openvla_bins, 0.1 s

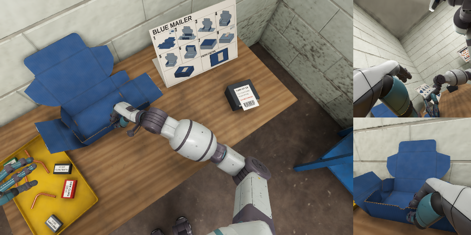R -278 23 963, -55 46 70, -53 -84 14, 0, tips 23 48 153, 31 64 155, 6 66 154. L -494 197 721, 63 -36 69, -39 62 68, 119, tips 21 14 152, 30 -129 154, 6 -130 155. Base. Camera 978, 0 -33 -94

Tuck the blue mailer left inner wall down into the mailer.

123 120 131 128 128 128 0 128 128 128 128 128 128 128 128 128 128 128 128 128 128 128 255 128 128 128 128 128 128 128 128 128 128 128 128
